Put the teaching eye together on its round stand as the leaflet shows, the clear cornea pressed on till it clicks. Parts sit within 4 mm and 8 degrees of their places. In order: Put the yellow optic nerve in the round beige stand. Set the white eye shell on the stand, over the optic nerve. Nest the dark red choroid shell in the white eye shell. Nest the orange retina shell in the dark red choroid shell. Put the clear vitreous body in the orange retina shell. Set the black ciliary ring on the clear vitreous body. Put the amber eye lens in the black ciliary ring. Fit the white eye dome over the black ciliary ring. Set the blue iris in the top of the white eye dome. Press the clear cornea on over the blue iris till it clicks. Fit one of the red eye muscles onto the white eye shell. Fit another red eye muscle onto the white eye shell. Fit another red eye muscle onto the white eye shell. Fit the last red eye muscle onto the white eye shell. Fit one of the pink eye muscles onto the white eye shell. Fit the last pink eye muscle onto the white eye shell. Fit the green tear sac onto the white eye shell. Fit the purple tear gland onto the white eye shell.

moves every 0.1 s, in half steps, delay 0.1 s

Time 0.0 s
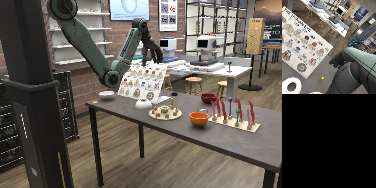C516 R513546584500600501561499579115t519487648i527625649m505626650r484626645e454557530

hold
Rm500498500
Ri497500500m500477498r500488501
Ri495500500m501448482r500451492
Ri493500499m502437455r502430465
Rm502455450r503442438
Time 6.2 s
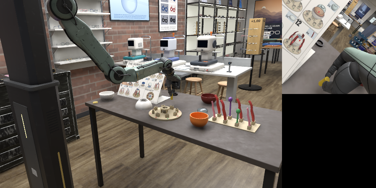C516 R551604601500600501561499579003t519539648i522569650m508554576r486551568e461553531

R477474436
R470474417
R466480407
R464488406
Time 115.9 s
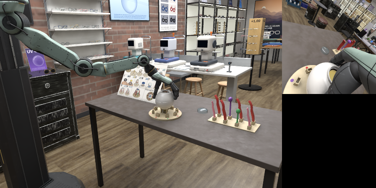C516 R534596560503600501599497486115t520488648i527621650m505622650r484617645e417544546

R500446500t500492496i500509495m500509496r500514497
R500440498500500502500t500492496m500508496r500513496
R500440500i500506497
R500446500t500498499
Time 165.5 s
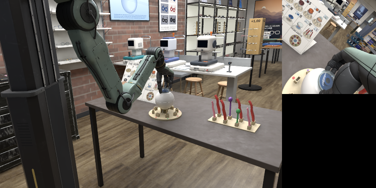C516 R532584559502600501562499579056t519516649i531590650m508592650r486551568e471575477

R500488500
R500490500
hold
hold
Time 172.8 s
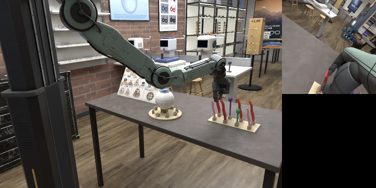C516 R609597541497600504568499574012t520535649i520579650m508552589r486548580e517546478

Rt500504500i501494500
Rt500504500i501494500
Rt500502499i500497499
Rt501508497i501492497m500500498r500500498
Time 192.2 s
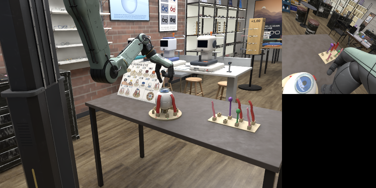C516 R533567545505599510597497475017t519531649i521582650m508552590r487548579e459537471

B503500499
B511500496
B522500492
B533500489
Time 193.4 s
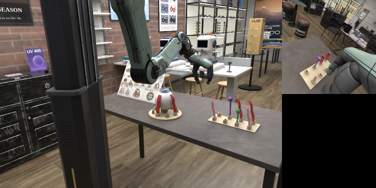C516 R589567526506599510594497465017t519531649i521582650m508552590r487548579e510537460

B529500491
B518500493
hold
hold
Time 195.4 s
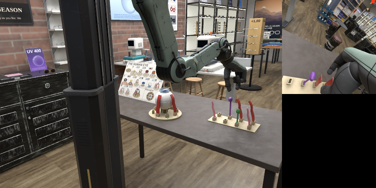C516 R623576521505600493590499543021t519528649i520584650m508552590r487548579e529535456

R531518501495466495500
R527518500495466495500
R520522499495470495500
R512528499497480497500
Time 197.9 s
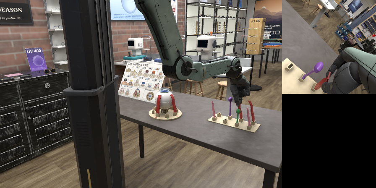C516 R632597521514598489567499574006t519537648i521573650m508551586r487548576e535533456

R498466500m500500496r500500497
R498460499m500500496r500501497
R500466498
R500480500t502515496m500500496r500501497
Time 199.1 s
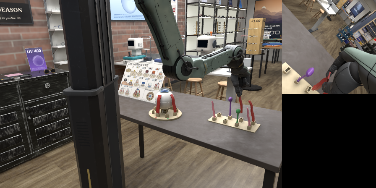C516 R631580521516598491559499581007t519537648i521573650m509554576r486552568e536533455

R491414514498464499500
R484416520498464499500
R477422526497464497500
R474428529497464495500
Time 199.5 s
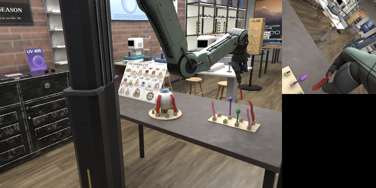C516 R628561525520598494534499594007t519537648i521573650m509554576r486552568e541530458

R467436534497462495500
R462442540499462494500
R457450545499464494500
R452460548499464494500
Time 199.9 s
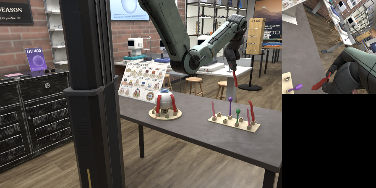C516 R621547533527596499506499600007t519537648i521573650m509554576r486552568e544528463

R442470553498464492500
R435478554500464492500
R429488556501464494500
R423496555501464494500
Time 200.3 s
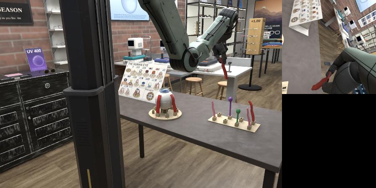C516 R608541545533594507479501598007t519537648i521573650m509554576r486552568e542527467

R418504552501464496500
R415510551501464498500
R415516549501464498500
R412524547501464498500
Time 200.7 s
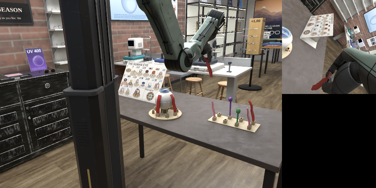C516 R590542558533593516453502588007t519537648i521573650m509554576r486552568e536528471

R412530543500462500500
R412532537500462502500
R415532532499464502500t503515496r500500499
R417534530497464503500
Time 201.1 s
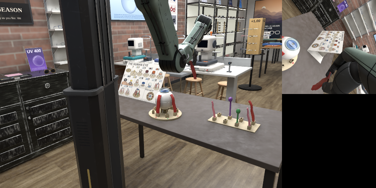C516 R570549567528593525430502571007t519537648i521573650m509554576r486552568e530529474

R420536525497464505500
R425538522495464505500
R428538517493464504500
R431536514493464504500
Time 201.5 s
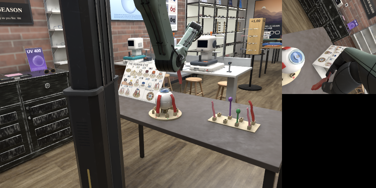C516 R553556572520594528414503552007t520537648i521573650m509554576r486552567e528529476

R435536511493464504500
R440534508493464504500
R443534503492464502500
R449532502490464502500
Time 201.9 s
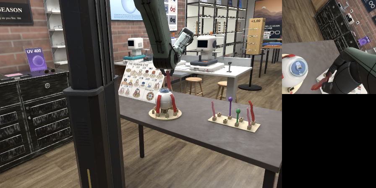C516 R537565575509596526403504522007t520537648i521573650m509554576r486552567e525526483

R455530500490466502500
R458530497490466500500
R462530495492464500500
R466528494492464500500
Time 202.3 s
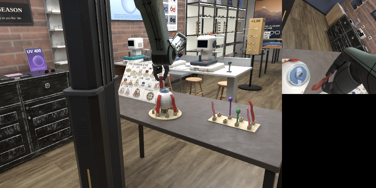C516 R526573574503598520400504494007t520537648i521573650m509554576r486552567e523522491

R470526495491464498500
R476524493491464498500
R479524490493464497500
R484522492495466497500
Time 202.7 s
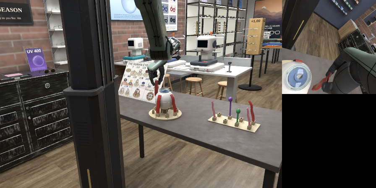C516 R520579572499599515406504466007t520537648i521573650m509554576r486552567e521517498

R486520493495464497500
R490520492495464497500
R494518493495464497500
R498514492498466499500
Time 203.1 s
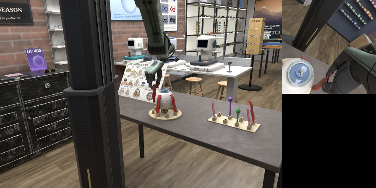C516 R517584570497599511419504442007t520537648i521573650m509554576r486552567e519511505

R501510494500474498500
R503506495500482498500
R501502498500490500500
hold
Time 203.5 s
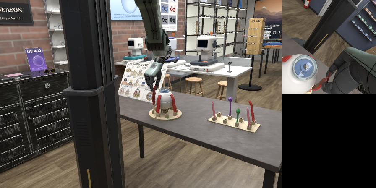C516 R517586569496599509431504428007t520537648i521573650m509554576r486552567e518508508

hold
R510506498498498499500
R517512494498494499500
R512508497
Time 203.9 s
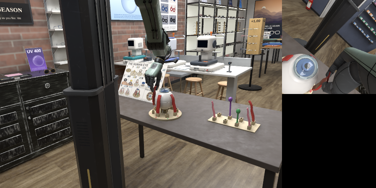C516 R519587569496600508433504426007t520537648i521573650m509554576r486552567e519507509

R504502499
hold
hold
R500506498
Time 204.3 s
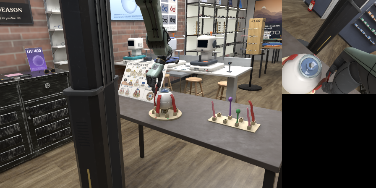C516 R520588569496600508434504425007t520537648i521573650m509554576r486552567e519507509

R501512498
R502516500
R500518500
R500512500
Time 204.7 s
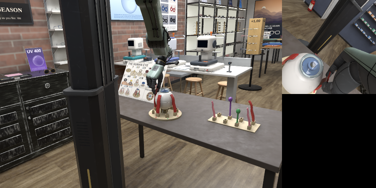C516 R520591569496600508433504425007t520537648i521573650m509554576r486552567e519505511

hold
hold
hold
R500512498
R500522500t501511497i502489497
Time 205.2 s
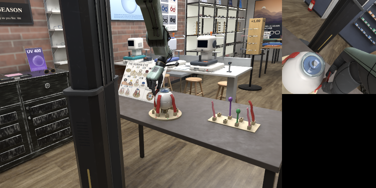C516 R520592569496600508433504425007t520537648i521573650m509554576r486552567e520504511

R500518500t500504499i500496499
Rt500499500i500501500
hold
Rt500499500i500501500
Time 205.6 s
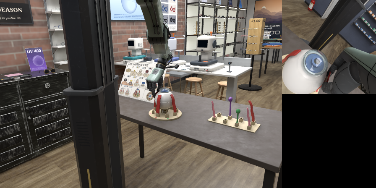C516 R520595569496600508433504425009t520536649i521574650m509554576r486552567e520502513

Ri500501500
R498500500t500497500i499503500
R492486508t500494500i499507500m500499503r500499504
R485468514t500498500i500502500m500499506r500498506
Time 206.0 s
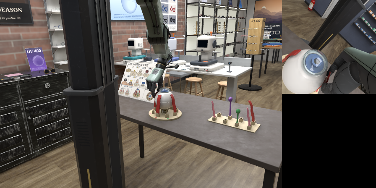C516 R519594569496600508433504425015t520532649i520578650m509554576r487551568e520502513

R479458517500504500500t500498500i500503500r500499506
R479458517500512500500t500496500i499504500m500497505r500499506
R489470513498522499500t500497500m500498505r500499506
R497486507498532500500m499499505
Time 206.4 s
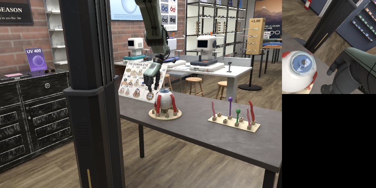C516 R515586573498600508427504432019t519528649i520583650m509551584r487549577e518504512

R507492504500536500500r500499503
R511492504500536500500m500500503
R513490503498536500500m500501502
R517490504498536500500m500501502
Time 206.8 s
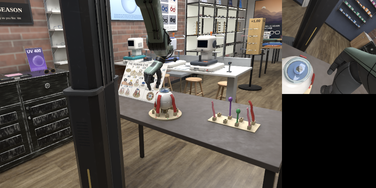C516 R518583574500600507411504455020t519528649i520584651m508551588r487548579e520510506

R524490505498536500500
R528490506498536500500m500501501
R531490503498536499500m500501501
R537488502498536499500
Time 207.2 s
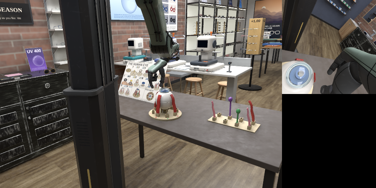C516 R524581575503600505402503482021t519528649i520584651m508552589r487548579e524513502

R541488501498536500500
R543488498498536500500
R549490497498536500500
R551490496498534500500
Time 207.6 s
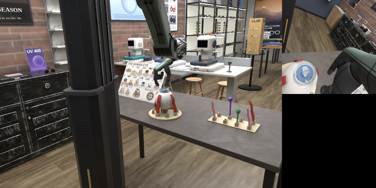C516 R534579575503600502401503510021t519528649i520584651m508552589r487548579e528516497

R554490494498534500500
R557490491498536500500
R561490488498536500500
R562490485498536500500
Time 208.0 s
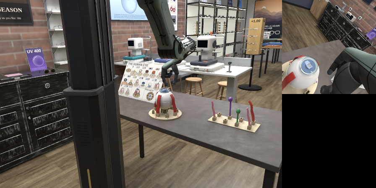C516 R546576573503600499407503537021t519528649i520584651m508552589r487548579e533518492

R564492483499536502500
R559494480499532502500
R536496487500520500500
hold
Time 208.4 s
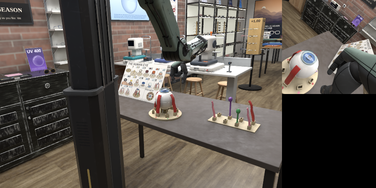C516 R558575569501600498418502557021t519528649i520584651m508552589r487548579e537520487

R498500500
hold
hold
hold
